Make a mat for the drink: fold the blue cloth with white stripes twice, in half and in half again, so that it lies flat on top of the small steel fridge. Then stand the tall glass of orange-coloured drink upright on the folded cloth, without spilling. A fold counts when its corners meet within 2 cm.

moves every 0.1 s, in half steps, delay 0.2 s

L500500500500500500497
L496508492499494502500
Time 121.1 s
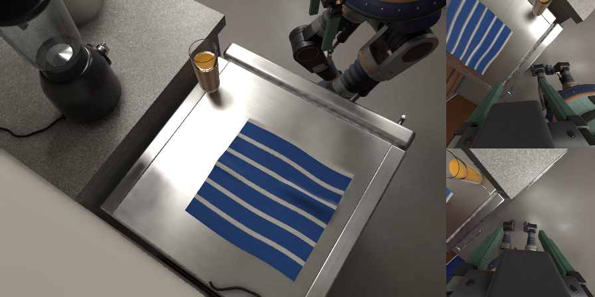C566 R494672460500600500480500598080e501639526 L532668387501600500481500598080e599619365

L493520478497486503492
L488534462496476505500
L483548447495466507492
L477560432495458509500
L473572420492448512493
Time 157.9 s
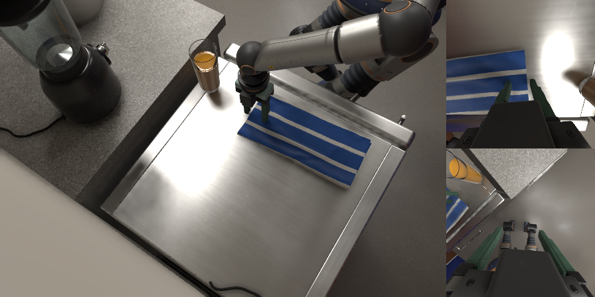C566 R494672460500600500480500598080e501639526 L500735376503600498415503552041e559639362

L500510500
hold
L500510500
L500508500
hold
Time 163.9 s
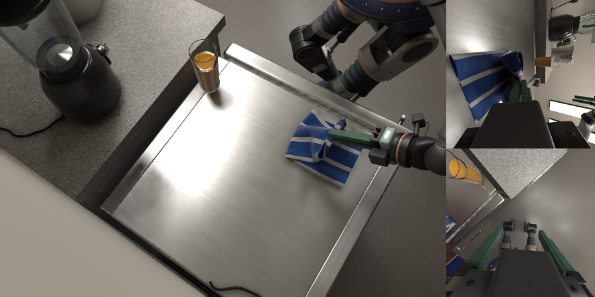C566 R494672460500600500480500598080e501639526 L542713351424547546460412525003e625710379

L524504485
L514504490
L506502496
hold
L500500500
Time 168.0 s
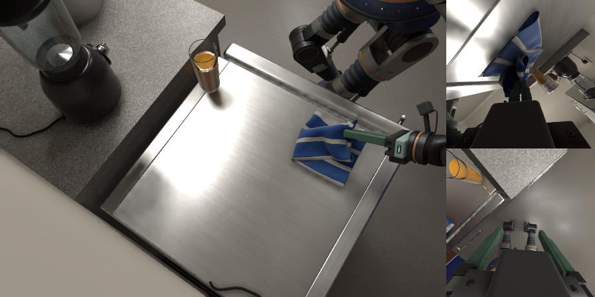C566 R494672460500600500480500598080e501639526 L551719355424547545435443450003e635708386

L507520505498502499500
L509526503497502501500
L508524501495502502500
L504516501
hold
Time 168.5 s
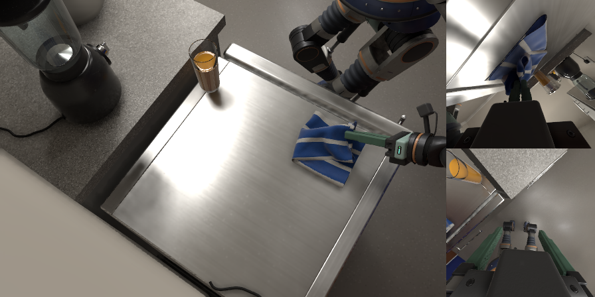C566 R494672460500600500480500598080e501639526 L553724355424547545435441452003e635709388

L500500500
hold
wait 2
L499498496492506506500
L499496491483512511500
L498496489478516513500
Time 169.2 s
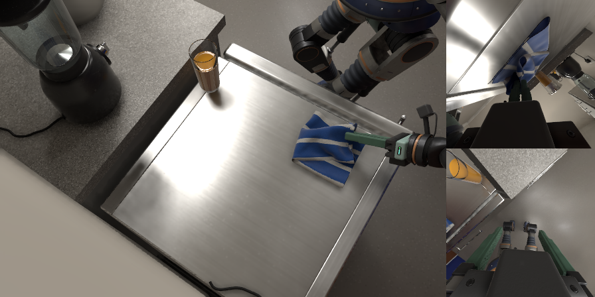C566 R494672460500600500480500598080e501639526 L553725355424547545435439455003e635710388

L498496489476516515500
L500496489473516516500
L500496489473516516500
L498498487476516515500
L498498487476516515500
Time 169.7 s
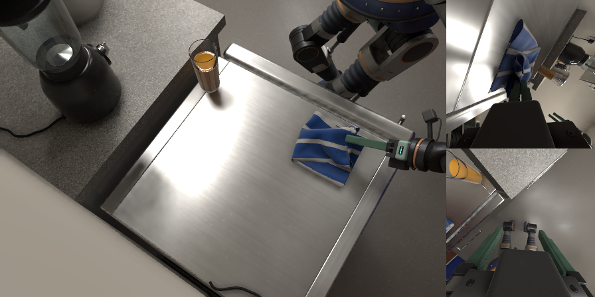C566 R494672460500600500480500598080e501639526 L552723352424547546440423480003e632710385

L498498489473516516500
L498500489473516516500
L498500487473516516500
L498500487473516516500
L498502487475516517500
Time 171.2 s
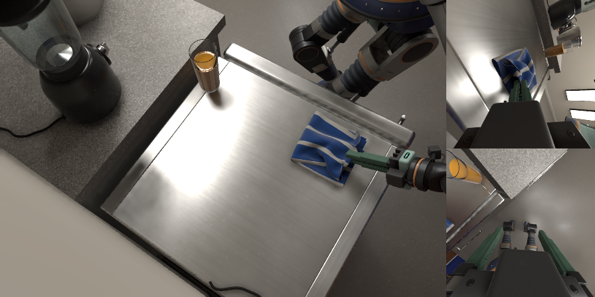C566 R494672460500600500480500598080e501639526 L552728343425547546476416548003e625712381

hold
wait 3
L505498498506496496514
L511498493512492489511
L530496481516488480500e529466485
L546492472514484473500e539450480
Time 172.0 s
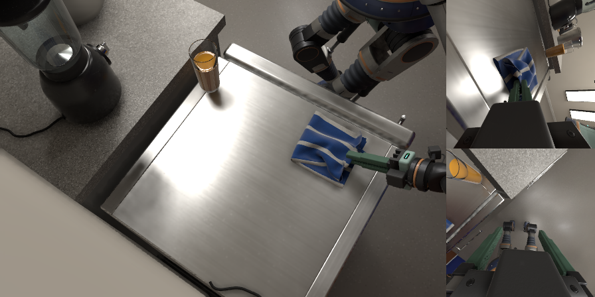C566 R494672460500600500480500598080e501639526 L553728343425548545473415545013e625711380

L538472475503482461500
L517454489490486450500
L496452501478492443500
L485460507470496447500
L478464509469500449500
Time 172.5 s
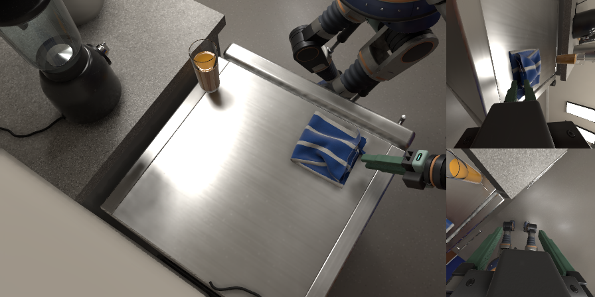C566 R494672460500600500480500598080e501639526 L560721338440571536439430537014e633696373

L474466512469500449500e464440447
L467478516469500451500
L462490518470500453500
L466498518476498460500
L472498513481498470500
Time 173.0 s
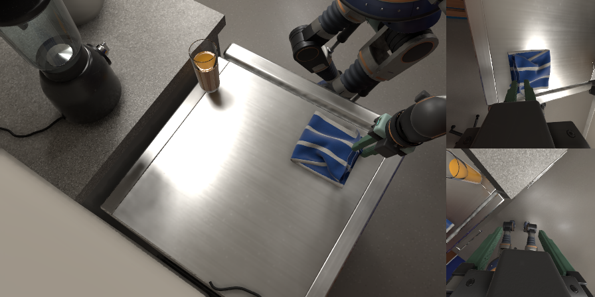C566 R494672460500600500480500598080e501639526 L553713342481598511417478551014e624679360

L487498508491500484500
hold
hold
hold
L504502499499516502503
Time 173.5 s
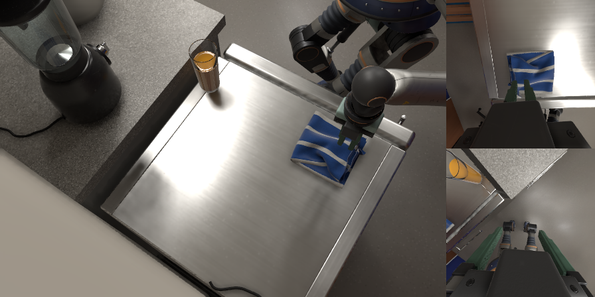C566 R494672460500600500480500598080e501639526 L548713344500600500414500551014e616673355

L511506498500534500500
L518510498500548500500
L522510497500556500500
L524510498500562500500
L526512499500564500500e524506511
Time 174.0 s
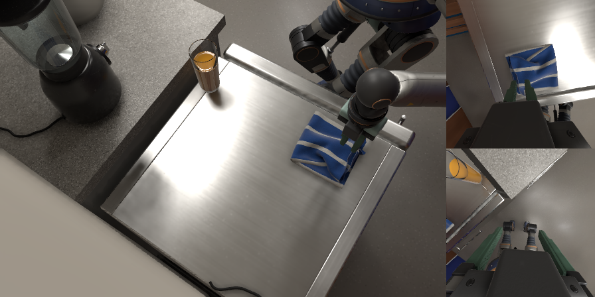C566 R494672460500600500480500598080e501639526 L551715344500600500431500572017e619675357

L524512498500564500500e524504511
L524512498500566500500e521508512
L524510498500564500500e519514513
L526512499498564499500e519512513
L526518499498564499500
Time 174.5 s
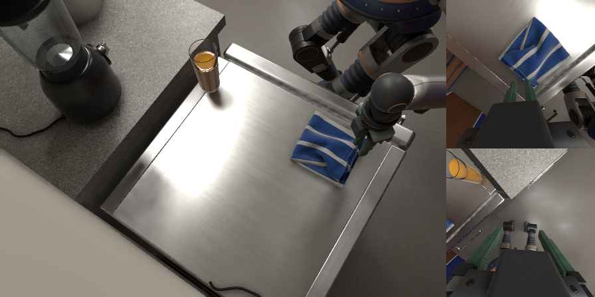C566 R494672460500600500480500598080e501639526 L558718343499600501484499599017e625678360

L524524498501564498500e518520515
L523530500501564498500e515530518
L522536499500558500500e519522519
L515544501500538500500
L506548500500516500500
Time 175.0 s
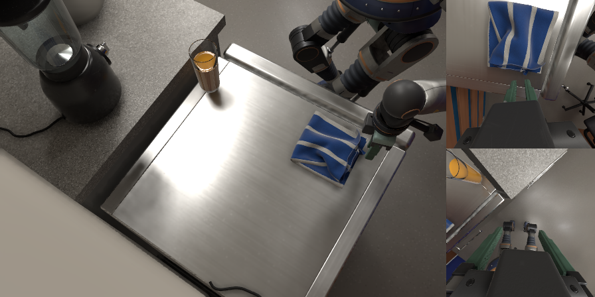C566 R494672460500600500480500598080e501639526 L564724343500600501541499591017e630683365

L500530500
hold
L500500500
hold
hold
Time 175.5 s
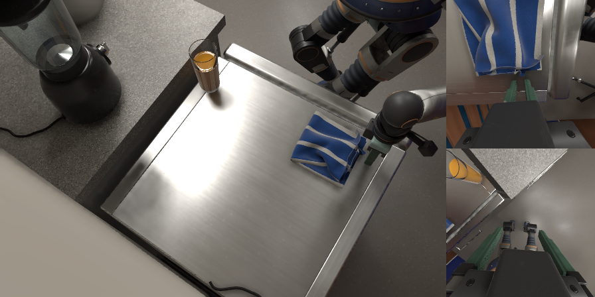C566 R494672460500600500480500598080e501639526 L566731343500600501552499585017e632684366

L493504502
L485506505498500499500
L482504508
L483502511
L489500507
hold
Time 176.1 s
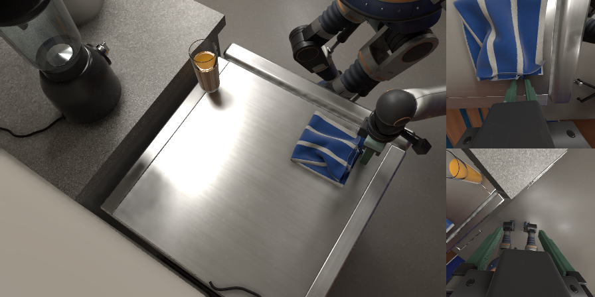C566 R494672460500600500480500598080e501639526 L562732345500600500552500585017e630683365

hold
L500500500500500500495
hold
L500500500500500500496
hold
L500500500500500500497
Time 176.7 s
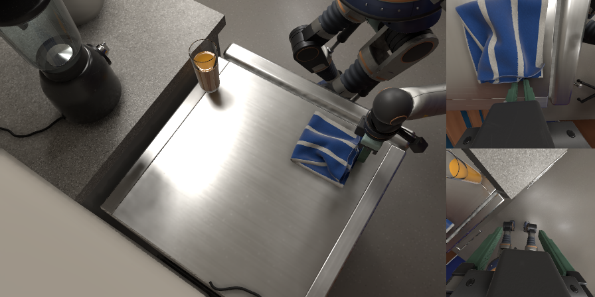C566 R494672460500600500480500598080e501639526 L562732345500600500552500585008e629683365

hold
hold
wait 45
L500500500500500500522
hold
hold
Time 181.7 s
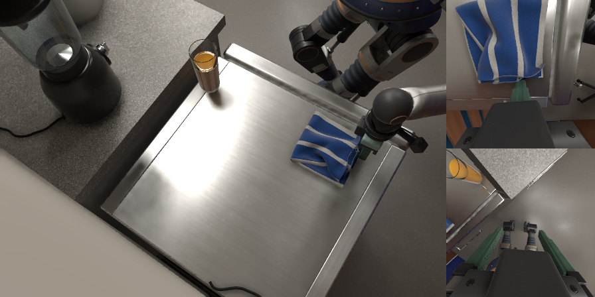C566 R494672460500600500480500598080e501639526 L562732345500600500552500585000e629683365

hold
hold
hold
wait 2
L500496500502486505500
L499492502504472508496
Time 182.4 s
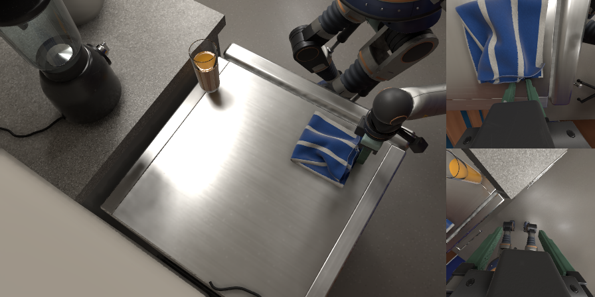C566 R494672460500600500480500598080e501639526 L562732345500600500552500585022e629683365

L498494506506468508500
L494496506505468510500
L491500507503474510500
L493502508502480507500
L495502507501488504500
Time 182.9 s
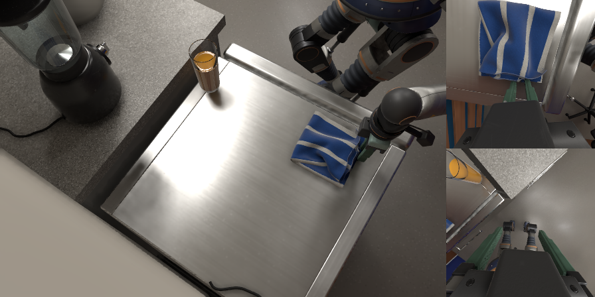C566 R494672460500600500480500598080e501639526 L561731346492600502528500596018e631687367

hold
hold
L500500500500500500491
L500500500500500500491
L500500500500500500493
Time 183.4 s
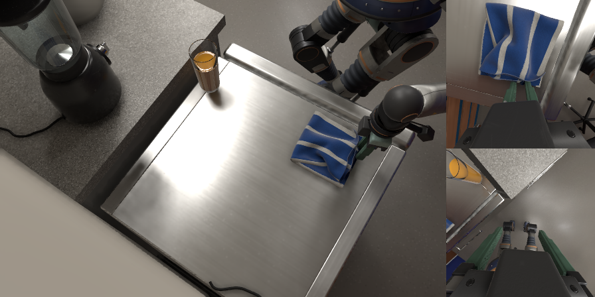C566 R494672460500600500480500598080e501639526 L560731347490599502522500597015e632688368

hold
hold
L500500500500500500495
hold
hold
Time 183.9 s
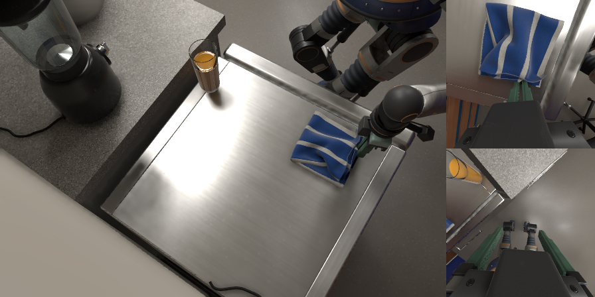C566 R494672460500600500480500598080e501639526 L560731347490599502522500597002e632688368

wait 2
L502500501514502496500
L503500503528502493500
L504498506532502492500
L506498506534500493500e476478477
L506498506535500491500e475476476
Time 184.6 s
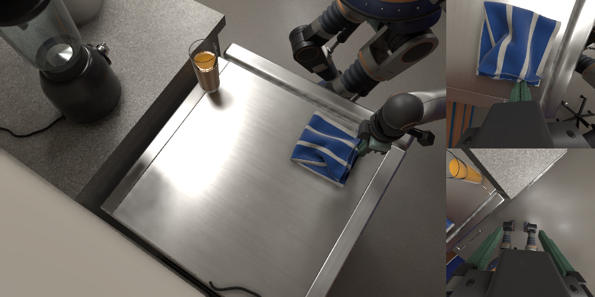C566 R494672460500600500480500598080e501639526 L561731348493599515523487596001e629687365

L506500506535500491500
L504500508537500492500
L506500508537500492500
L506500506535502491500
L506500506535502491500
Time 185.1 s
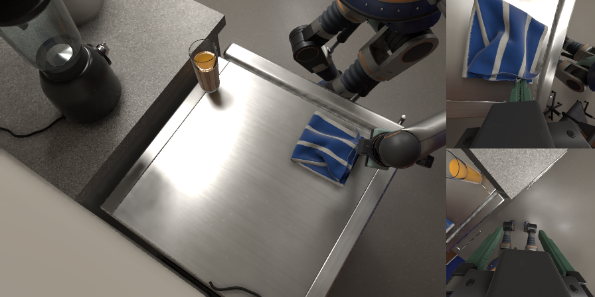C566 R494672460500600500480500598080e501639526 L562731349500588547521454586001e621681359

L504500506532500492500
L502500505528500493500
L501500503518500496500
hold
hold
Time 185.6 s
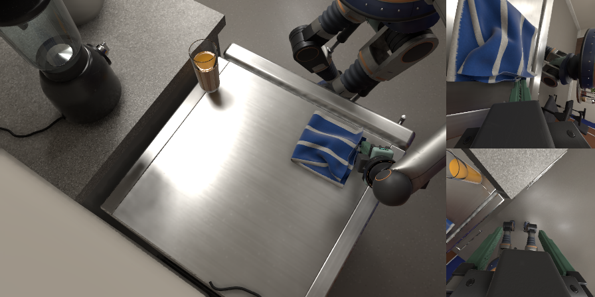C566 R494672460500600500480500598080e501639526 L563731351506571571517430569001e612675355

hold
L503500503498500499500
L507498505496498499515
L515494505498498499511
L523490502496500501500
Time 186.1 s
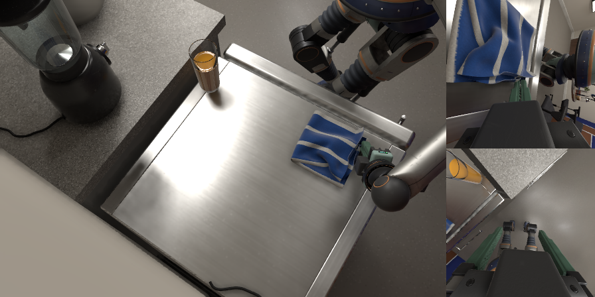C566 R494672460500600500480500598080e501639526 L564731351506570571517429569001e614677355

L531488492485494501500
L531486484472486501503
L523478478460476499500
L507470475452466498504
L498470476461458497500e537512526
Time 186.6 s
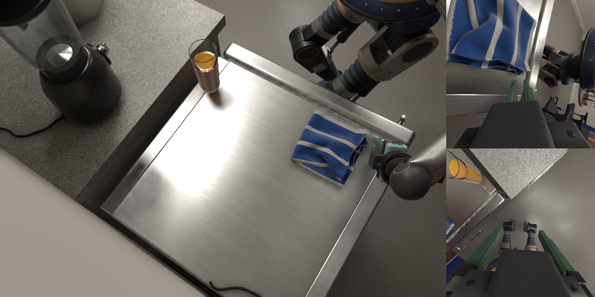C566 R494672460500600500480500598080e501639526 L570728349500581559511441580015e625684362

L494476475474450495500e526506518
L492486476491444497500e515508512
L489492477503440499500
L487494476508436501500
L489492477508436501503
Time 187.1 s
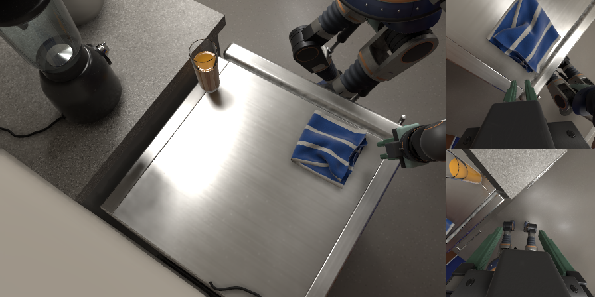C566 R494672460500600500480500598080e501639526 L569721343484593533470464588017e631687367

L490494475506434500500
L488494474508440503500
L483502475518454515500
L479512476526470528500
L474518478530486540500
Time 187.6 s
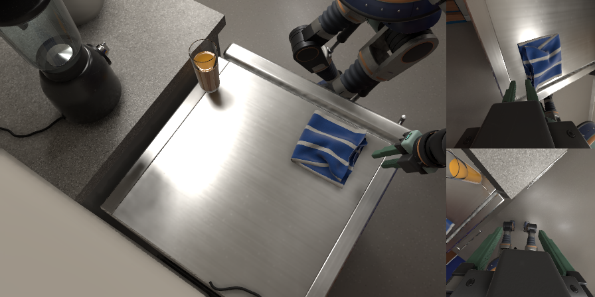C566 R494672460500600500480500598080e501639526 L566719336465590525428457555020e632692370

L473518480530496547503
L478516484525498543500
L483512488518500534500e480514497
L490506492510500519500
L497500497502500505500
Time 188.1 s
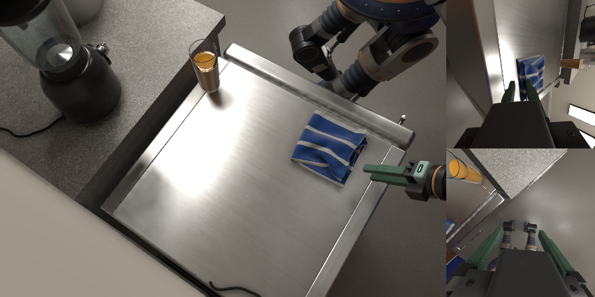C566 R494672460500600500480500598080e501639526 L560724330433562541446422532023e627699371

hold
hold
hold
hold
L485502505
L471502511500500500497
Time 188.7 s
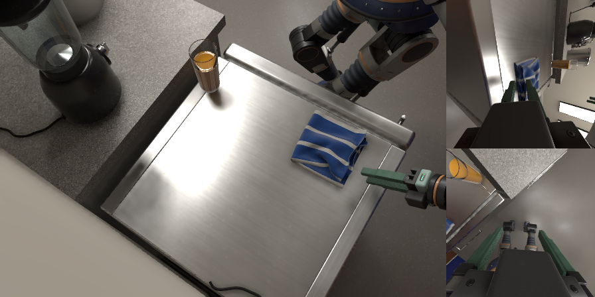C566 R494672460500600500480500598080e501639526 L559724330430558542450418530023e626699370

L464502511
L464504511
L467512514499500502500
L469518516
L473514516
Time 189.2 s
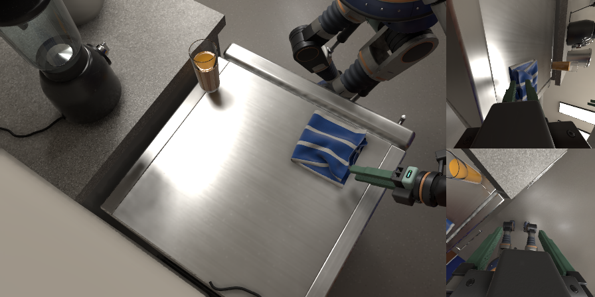C566 R494672460500600500480500598080e501639526 L551725332430558542451418530020e624701371

L473508516
L484504509
hold
hold
L500500500494500487500
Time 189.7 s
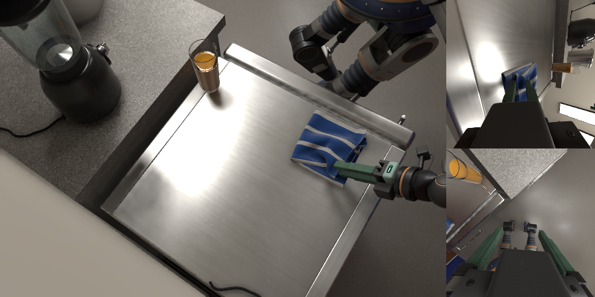C566 R494672460500600500480500598080e501639526 L545728336430557542451418530020e623703371

L500502500485500476500
L500502500481500470500
L502502501481500470500
L502502501482500468500
L503502499482500468500
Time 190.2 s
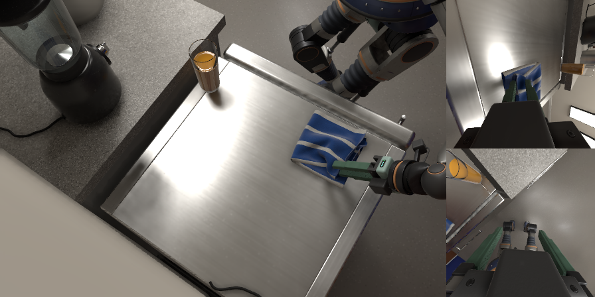C566 R494672460500600500480500598080e501639526 L545728336441573536438431538020e625698369

L501504498480500467500
L500506500480500467500
L502506501480500467500
L502504501481500470500
L502506501482500472500
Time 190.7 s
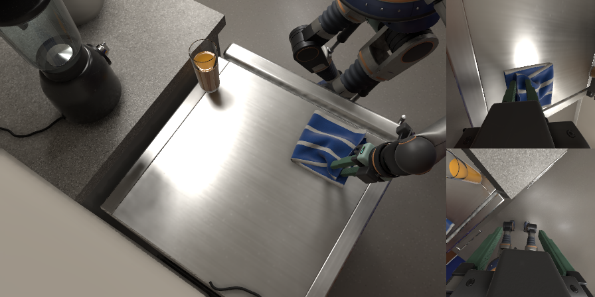C566 R494672460500600500480500598080e501639526 L546729336467592521421461548020e623689363

L500506500487500478500
L500504500492500487500
hold
hold
hold
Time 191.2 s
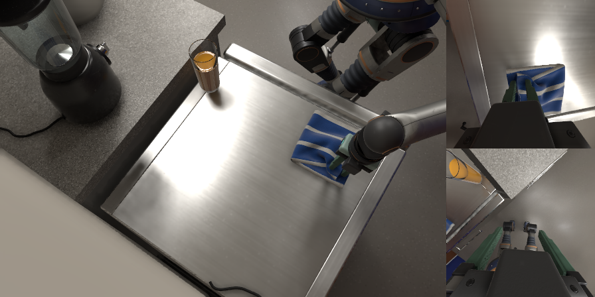C566 R494672460500600500480500598080e501639526 L546731336485599509416483551020e619683359

L503502499500500500490
L503502497499500497490
L505504498497500497500
L503504499497500497503
L502504501499500497500
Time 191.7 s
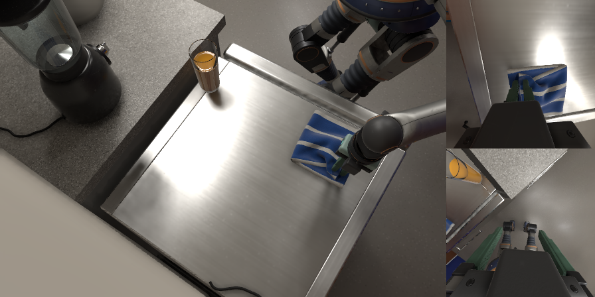C566 R494672460500600500480500598080e501639526 L547731336487599508416485551010e619683359

L500502500501500498493
L503502499500500500493
L503500499500500500494
L505500498e504494499
L506500496
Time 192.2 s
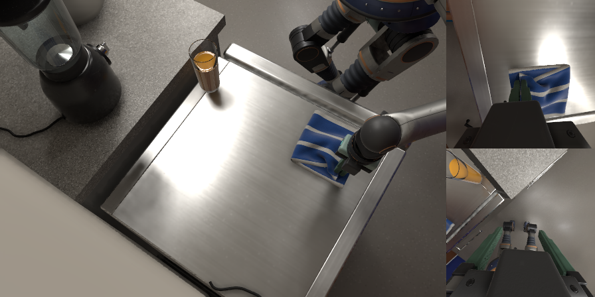C566 R494672460500600500480500598080e501639526 L547732336488599508415486551002e619683359

hold
hold
hold
L503490499505500510500
L504482495512500521500
